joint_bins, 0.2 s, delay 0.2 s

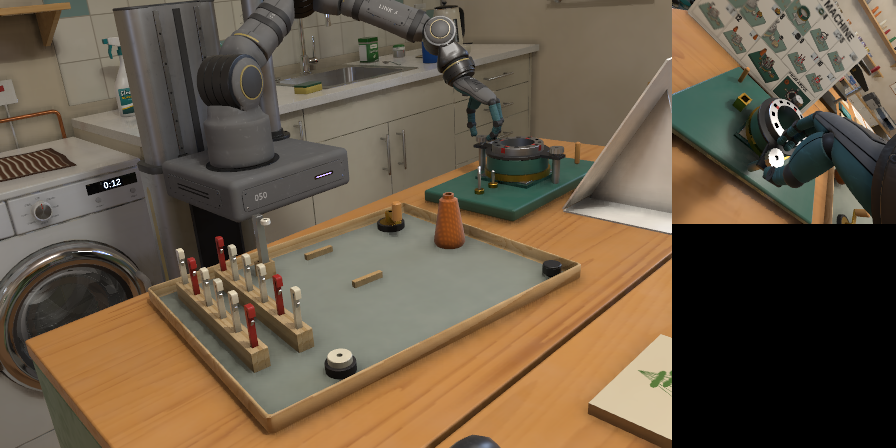R joints -107 51 -63 97 19 38 54, 373 378 964, -2 0 -100, 100 -8 -2, 34, tips 12 16 104, 17 63 105, 4 63 105. Torso joints 590. Base. Camera 1103 -629 1264, -72 59 -36, 66 75 -9

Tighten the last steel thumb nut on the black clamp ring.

206 108 205 131 154 119 27 108 128 128 128 128 128 128 128 128 128 127 128 128 128
